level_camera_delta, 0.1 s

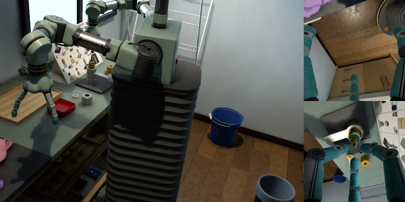R -265 759 1856, 0 100 0, -26 0 97, 28, tips 0 -22 147, 19 11 147, -19 11 147. L -312 648 986, 0 100 0, 15 0 99, 142, tips 0 82 147, 71 -41 147, -71 -41 147. Base. Camera 1786, 6 50 87, 99 -11 0

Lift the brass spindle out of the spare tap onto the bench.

R500526501500500500501t500500500i500500501m500500501 L500500500 B500500500
